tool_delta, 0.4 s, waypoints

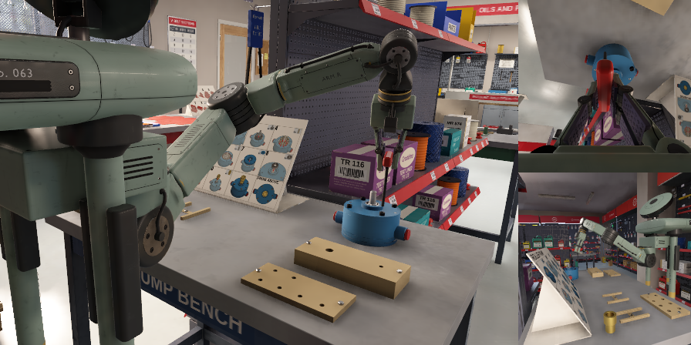R 295 178 887, 13 93 34, -94 1 34, 17. Base. Camera 399, 1 24 97, 100 -3 0

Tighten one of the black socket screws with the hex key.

R476502520500499500484 B500500500
